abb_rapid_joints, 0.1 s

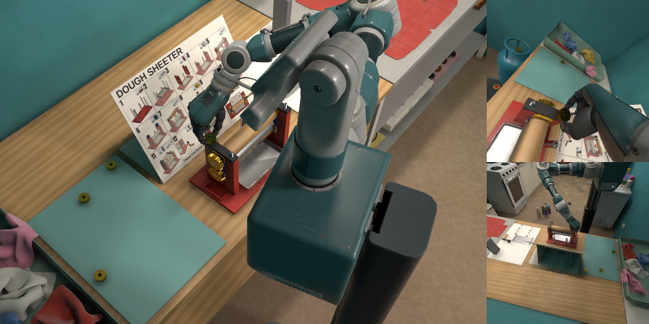R joints 77 89 -101 115 112 -41 -56, 389 -289 195, 0 0 -100, 44 90 0, 13, tips 12 28 124, 17 66 125, 6 45 70, -10 42 62, -22 41 56. Torso joints 843. Base. Camera -39 460 1220, 25 -55 -80, -91 -41 0
MoveAbsJ [76.5,89.2,-100.8,114.6,111.6,-41.4,-55.8], vmax, fine, tool0;
g_MoveTo 12.7;
Set_thumb [11.9,28.1,124.3];
Set_index [17.5,66.3,125.4];
Set_middle [6.5,45.3,69.5];
Set_ring [-10.1,41.7,62.4];
Set_little [-21.8,40.6,56.3];
Set_torso [843.1];
Set_base [0.0,0.0,0.0];

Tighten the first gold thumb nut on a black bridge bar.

MoveAbsJ [76.6,89.3,-100.8,114.8,111.4,-41.4,-55.6], vmax, fine, tool0;
g_MoveTo 0.0;
Set_thumb [17.5,32.5,122.8];
Set_index [15.6,61.5,124.0];
Set_middle [6.5,45.3,69.6];
Set_ring [-10.1,41.7,62.0];
Set_little [-21.6,40.6,56.4];
Set_base [0.0,-0.2,0.0];
